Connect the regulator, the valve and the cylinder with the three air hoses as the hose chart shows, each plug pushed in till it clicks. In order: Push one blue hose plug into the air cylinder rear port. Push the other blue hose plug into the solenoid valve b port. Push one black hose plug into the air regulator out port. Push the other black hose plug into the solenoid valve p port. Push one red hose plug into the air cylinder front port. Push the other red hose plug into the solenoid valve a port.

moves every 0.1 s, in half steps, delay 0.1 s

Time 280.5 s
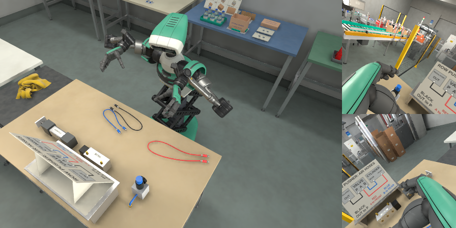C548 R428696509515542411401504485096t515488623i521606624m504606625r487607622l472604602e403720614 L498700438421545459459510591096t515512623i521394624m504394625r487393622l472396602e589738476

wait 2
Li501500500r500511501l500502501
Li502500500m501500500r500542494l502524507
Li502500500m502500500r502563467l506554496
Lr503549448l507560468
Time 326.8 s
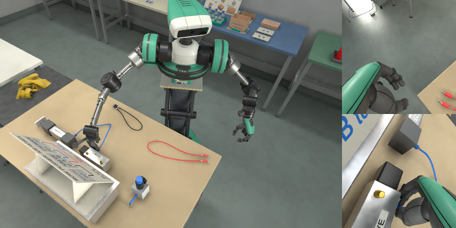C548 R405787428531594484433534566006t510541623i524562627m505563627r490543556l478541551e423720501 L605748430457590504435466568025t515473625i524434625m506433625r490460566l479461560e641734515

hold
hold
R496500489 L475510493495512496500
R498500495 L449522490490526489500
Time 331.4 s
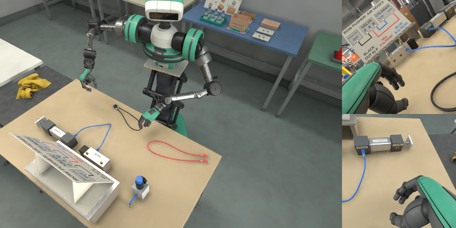C548 R381748529540590484410534472025t515527624i524567625m506567625r490540566l478540559e376695630 L465778475469592477570539561025t515473625i524434625m506433625r490460566l479461560e578745529

B472471465
B475474469
B478478474
B482481478
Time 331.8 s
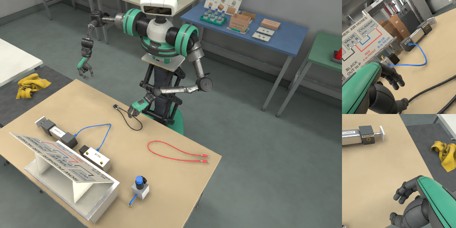C548 R370748556538590480408534480025t515527624i524567625m506567625r490540566l478540559e375695656 L449778494467592479575539554025t515473625i524434625m506433625r490460566l479461560e566745536

B486485482
B490490488
B495495493
hold
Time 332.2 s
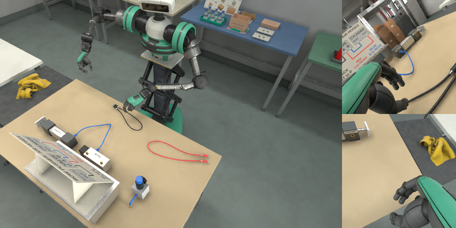C548 R366748567537590478407534484025t515527624i524567625m506567625r490540566l478540559e375695667 L442778503466592481577539550025t515473625i524434625m506433625r490460566l479461560e561745540

hold
hold
hold
hold
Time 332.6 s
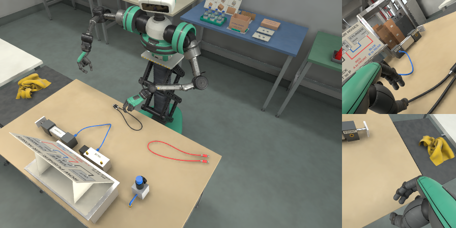C548 R366748567537590478407534484025t515527624i524567625m506567625r490540566l478540559e375695667 L442779502466592481577539551025t515473625i524434625m506433625r490460566l479461560e561745540

L485510504507500490500m500501500
L471524507516500479500t500499500i500501500
L457534509521502472500
L451538511523502469500m500501500
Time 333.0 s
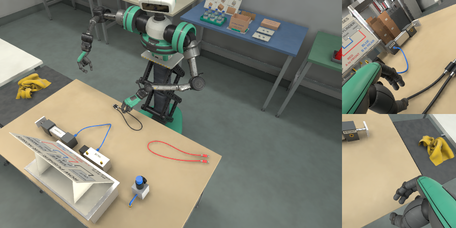C548 R366748567537590478407534484025t515527624i524567625m506567625r490540566l478540559e375695667 L437784504479597491581523553023t515472625i524434625m506434625r490460566l479461560e552746536

L457538513520502470500
L466536511517500477500
L481532507510500487500
L494528504
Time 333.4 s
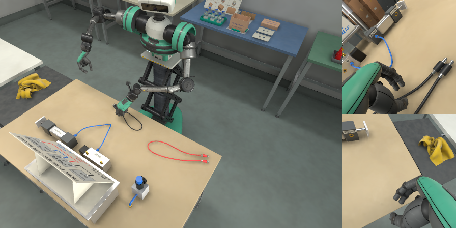C548 R366748567537590478407534484025t515527624i524567625m506567625r490540566l478540559e375695667 L430792506496600504584501554023t515472625i524435625m506434625r490460566l479461560e537746533

L500524500
L501520498t500497500i500503500m500502500
L500512500t500495500i500505500m500504500
Lt500495500i500505500m500504500
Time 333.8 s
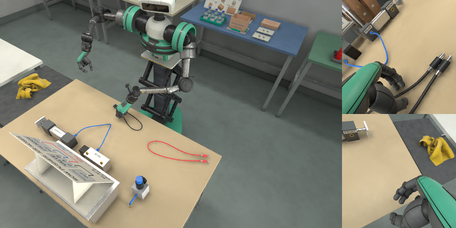C548 R366748567537590478407534484025t515527624i524567625m506567625r490540566l478540559e375695667 L430796506496600504584501554019t515471625i524437625m506436625r490460566l479461560e536747534

Lt500494499i500505500m500504500
Lt500493499i500505500m500504500
Li500505500m500504501
Li500506500m500504500
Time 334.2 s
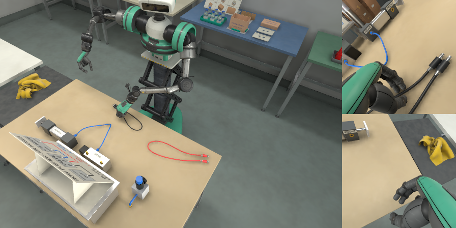C548 R366748567537590478407534484025t515527624i524567625m506567625r490540566l478540559e375695667 L430796506496600504584501554007t515465624i524443626m506442625r490460566l479461560e536747534

Lt500496500i500506500m500504500
L502504501501500498500i500506499m500505500
Lt500496500i499506498
Lt500495500i499506499m500504500
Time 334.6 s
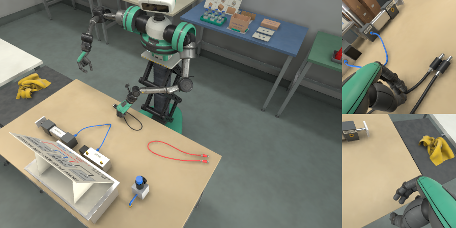C548 R366748567537590478407534484025t515527624i524567625m506567625r490540566l478540559e375695667 L430796506496600504584501554000t515463625i525449626m506446625r490460566l479461560e536747534

Lt500494500m500505500
Lt499498499m500505500
Lm500506499
Lt500487496i498505498m499505497r500500499l500500499
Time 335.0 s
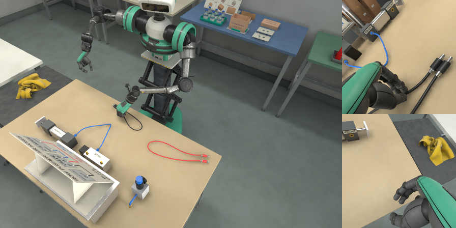C548 R366748567537590478407534484025t515527624i524567625m506567625r490540566l478540559e375695667 L430795506496600504584501554000t515464625i525450625m506450626r490460566l479461560e536747534

Lt501478492i497508497m499507495r500500497l500500497
L504504500t502471488i496511495m499510493l501500497
L503496499r500500497
L501486498500498500500t502473489r500500497l501499498
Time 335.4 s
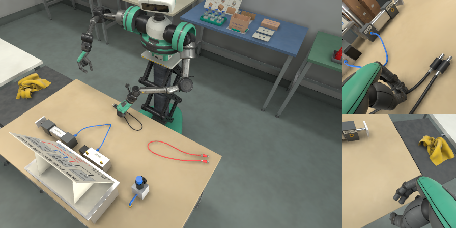C548 R366748567537590478407534484025t515527624i524567625m506567625r490540566l478540559e375695667 L430795506496600504584501554000t516461625i525450625m508449625r490460563l479461557e536747534

L493478490500494500500r500500497l501500498
L487478481500486500500m497511494r500500497l500500498
L480490471500476500500r500500497l500500498
L479504469498472499500l500500498
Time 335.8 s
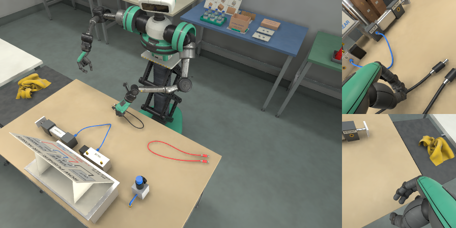C548 R366748567537590478407534484025t515527624i524567625m506567625r490540566l478540559e375695667 L428792502496600504578501563000t516459625i524453624m509449625r490460559l479460554e532746534

L484514477498478499500r500499498l500499498
L492520488500488500500t501475489
L498514495t500484493i498502499m497505496r500500501l500500501
Lt499501498i500491501m498494499r500501504l501501504
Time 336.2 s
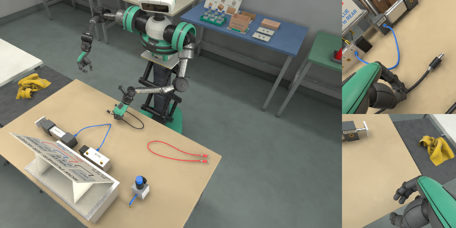C548 R366748567537590478407534484025t515527624i524567625m506567625r490540566l478540559e375695667 L425795499496600504571500571000t516459625i524453624m508448625r490460558l479460552e528747535

Lt499512500i501483502m499486500r500500507l501502504
Lt500516501i501483501m500485501l500501505
Lt500512501i500482500m499490501
Li499486500m499497500r500500502l500500503
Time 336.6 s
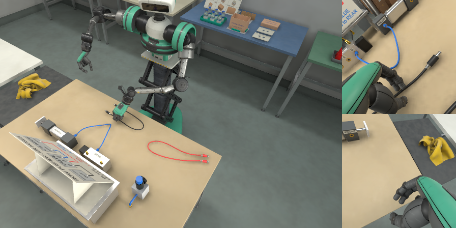C548 R366748567537590478407534484025t515527624i524567625m506567625r490540566l478540559e375695667 L425795499496600503571501571022t515472625i524437625m507433626r490460565l479461558e528747535

Li499489500
L500496500i500499500
L500482500i501505501
L501464498
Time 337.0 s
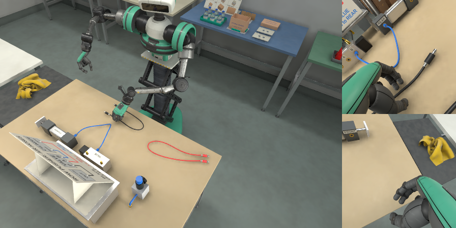C548 R366748567537590478407534484025t515527624i524567625m506567625r490540566l478540559e375695667 L425794499496600503571501571027t515473624i523429625m506433625r491460566l479461560e528747535

L504450495i500504500
L510442492
L516438483e515482476
L521440477
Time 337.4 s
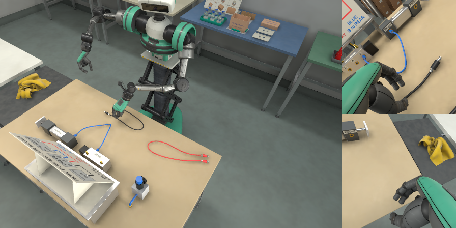C548 R366748567537590478407534484025t515527624i524567625m506567625r490540566l478540559e375695667 L428782497495600503571501571025t515473624i523433625m506433625r491460566l479461560e530744531

L520454480
L513470486
L506484492500500500500
hold
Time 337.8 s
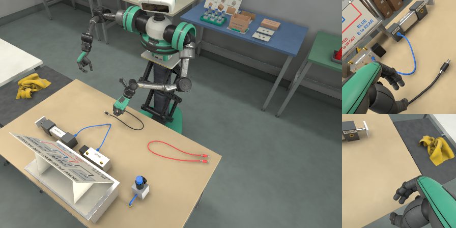C548 R366748567537590478407534484025t515527624i524567625m506567625r490540566l478540559e375695667 L431774493495600503571501571025t515473624i523433625m506433625r491460566l479461560e532742529

hold
hold
L493504510501492507500
L482506520502484514500
L473510532505474522500
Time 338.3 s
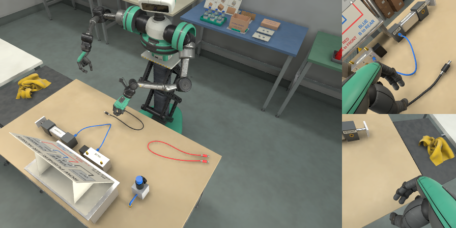C548 R366748567537590478407534484025t515527624i524567625m506567625r490540566l478540559e375695667 L429775495492600504568503574025t515473624i523433625m506433625r491460566l479461560e532744531

L465514539507466527500
L461516542507464529500
L464516541505466528500
L472514533505472524500
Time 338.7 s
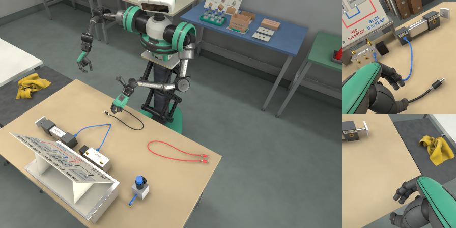C548 R366748567537590478407534484025t515527624i524567625m506567625r490540566l478540559e375695667 L421778503471596503546511588025t515473624i523433625m506433625r491460566l479461560e529752542

L480510524503480517500
L490504513502490510500
hold
hold
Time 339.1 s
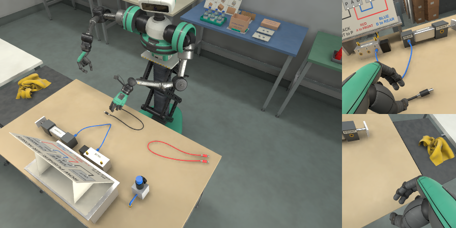C548 R366748567537590478407534484025t515527624i524567625m506567625r490540566l478540559e375695667 L417779507460592501534514593025t515473624i523433625m506433625r491460566l479461560e527754547

hold
L484512502500502491500e480486480
L466524502501504483500e456474467
L453532503504504476500e432472476
